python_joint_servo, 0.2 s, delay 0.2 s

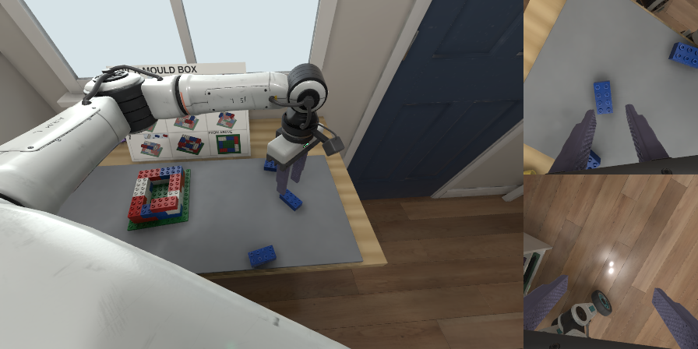R joints 88 108 -91 120 -91 87 -123, 271 -500 121, 0 0 -100, -71 -71 0, 128. L joints 80 25 -83 95 -98 94 -45, 460 81 103, -1 0 -100, -92 40 1, 45. Torso joints 347. Base. Head 22 51. Camera 141 28 530, 58 24 -78, 38 -93 0
right.servo_j([1.531, 1.884, -1.581, 2.095, -1.587, 1.522, -2.146])
right.gripper.move(0.128)
left.servo_j([1.399, 0.432, -1.441, 1.653, -1.718, 1.646, -0.778])
left.gripper.move(0.045)
torso.move(0.347)
base.move(0.000, 0.000, 0.000)
head.move(0.385, 0.890)

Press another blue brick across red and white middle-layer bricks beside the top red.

right.servo_j([1.531, 1.885, -1.581, 2.094, -1.586, 1.521, -2.147])
left.servo_j([1.396, 0.382, -1.451, 1.597, -1.736, 1.627, -0.818])
head.move(0.383, 0.890)
